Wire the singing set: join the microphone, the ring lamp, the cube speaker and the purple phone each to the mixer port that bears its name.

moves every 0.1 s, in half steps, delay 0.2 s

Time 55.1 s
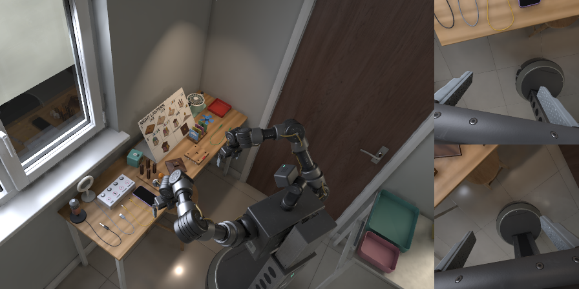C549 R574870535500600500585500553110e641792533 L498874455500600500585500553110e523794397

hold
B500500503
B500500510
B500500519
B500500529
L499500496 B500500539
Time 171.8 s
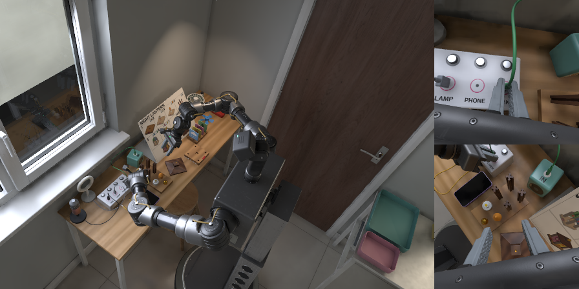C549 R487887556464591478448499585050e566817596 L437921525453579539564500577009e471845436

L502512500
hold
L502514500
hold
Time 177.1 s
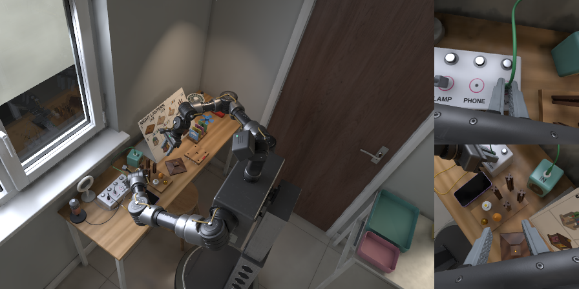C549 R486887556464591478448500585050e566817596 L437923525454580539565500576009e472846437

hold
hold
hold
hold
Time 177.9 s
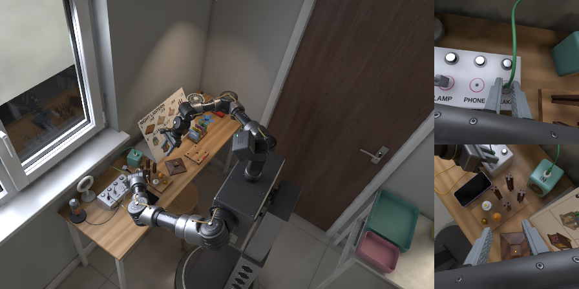C549 R486887556464591478448500585050e567817596 L437923525454580539565500576022e471846437

L500498498
L505490497
L510480492
L515464487
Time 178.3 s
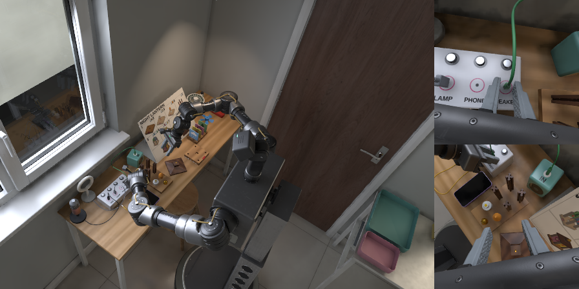C549 R486887556464591478448500585050e566817596 L437922525454580539565500576022e471846436

L518456483
L520450484502498500500
L520452482e482484480
L520460484500500500500
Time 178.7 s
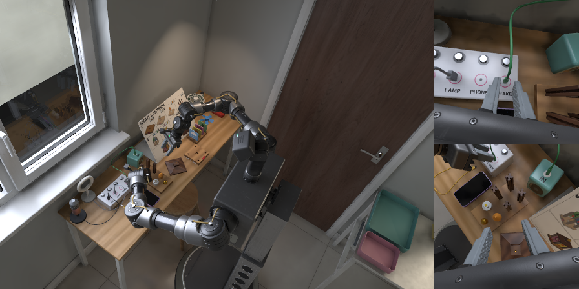C549 R486887556464591478448500585050e566817596 L441914522454580539564500577022e468844432

L518474483498504502500
L517484485495508503500
L516490485495510505500
L516492485492512507500
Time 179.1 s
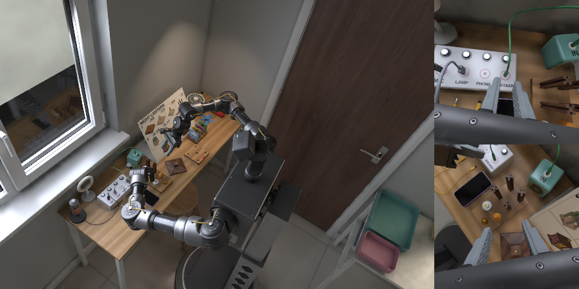C549 R486887556464591478448500585050e566817596 L445908519454580539566501575022e465842428

L516494483490516510500
L517494485487520512500
L517496485487522512500
L517496485487524514500
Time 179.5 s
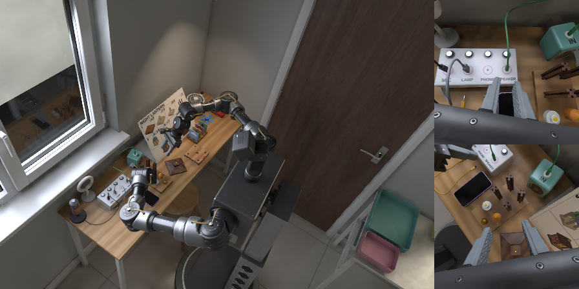C549 R486887556464591478448500585050e566817596 L448906515453579539573510567022e464841427

L516496485486526515500
L514496485484528517500e490478498
L511496486482528517500
L513496488482530517500
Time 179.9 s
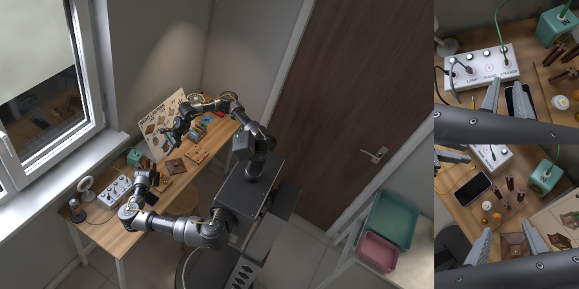C549 R486887556464591478448500585050e566817596 L451906513452578540582524552022e463838425

L513496488482532517500
L511498486482532517500
L509498488482532519500
L506498489482532519500
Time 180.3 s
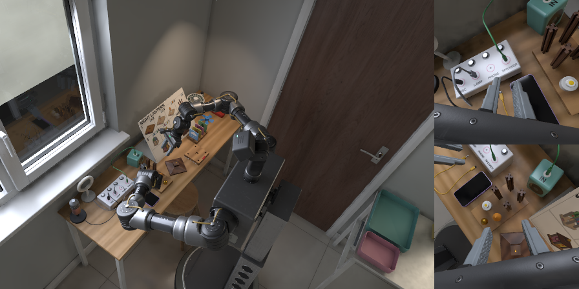C549 R486887556464591478448500585050e566817596 L453905510451577541587539530022e461834425

L506498491482532519500
L504498493482532517500e493474503
L504500491482530517500
L502500492484528517500
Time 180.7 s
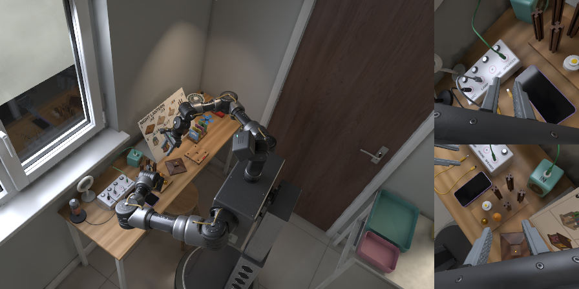C549 R486887556464591478448500585050e566817596 L455905508451576542585552505022e460830425

L504502493484528515500
L501500494490518510500
hold
hold
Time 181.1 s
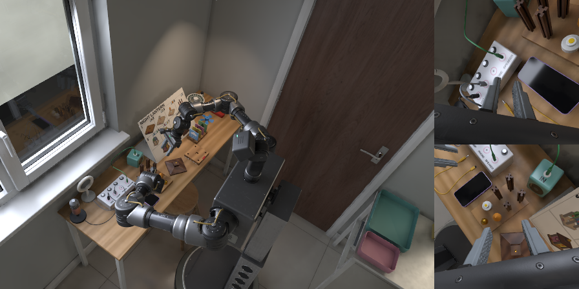C549 R486887556464591478448500585050e566817596 L455905507451576543579560484022e459827425

hold
L500500498495506503505
L503500495492512509500
L504502491487520514500
L504502489484526517500e499480506
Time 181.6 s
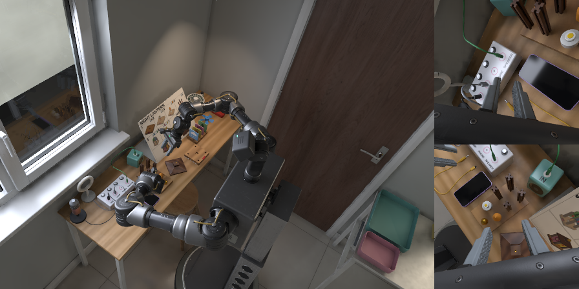C549 R486887556464591478448500585050e566817596 L455905506450576543576562479027e459826425

L503502488482528517500
L502502490482528517500
L500506490482528519500
L500506492482528519503
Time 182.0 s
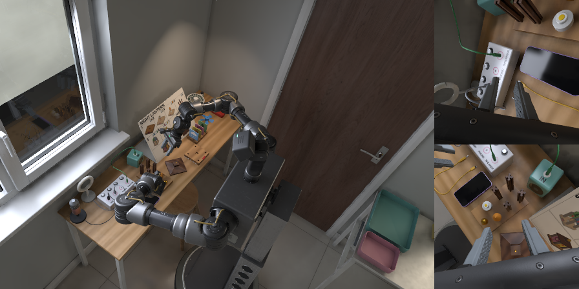C549 R486887556464591478448500585050e566817596 L456905504450575543563566459027e458822426

L500508492480528518500
L500508492482528517500e500480510
L498510491482530519495
L497510493482528519500
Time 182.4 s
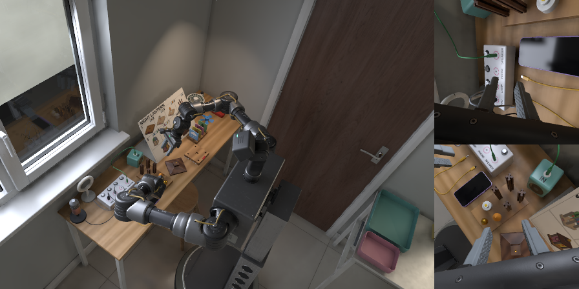C549 R486887556464591478448500585050e566817596 L455907502449574543545566440030e458819428

L497510495482528519500
L497510495482528519500e501496504
L497512493482528519500e499508494
L495514493481528520500e498516489
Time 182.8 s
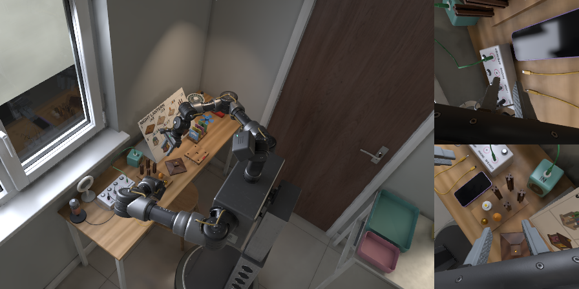C549 R486887556464591478448500585050e566817596 L455909501448573544523562425024e459817430

L495514493481528520500e499516487
L495512493481528520500e499516487
L497512495481528520500e500516490
L497516495481528522500e499518494
